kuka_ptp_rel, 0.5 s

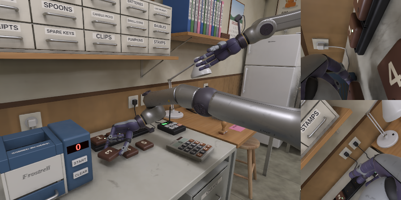R joints -26 18 95 149 -20 -67, 546 50 448, 38 86 -35, 75 -50 -42, 106, tips 16 -12 136, 28 115 137, 6 116 138, -18 116 134. L joints 3 76 30 93 -65 -142, 708 422 58, -26 71 -65, -91 -41 -9, 34, tips 16 -11 137, 26 -93 138, 6 -31 80, -11 -28 70. Camera 98 752 442, 73 -64 -24, -66 -75 2

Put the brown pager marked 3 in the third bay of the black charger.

L: PTP_REL {A1 -1.13, A2 -10.90, A3 22.76, A4 -11.52, A5 15.91, A6 7.50}
L: GRIP(19.2)
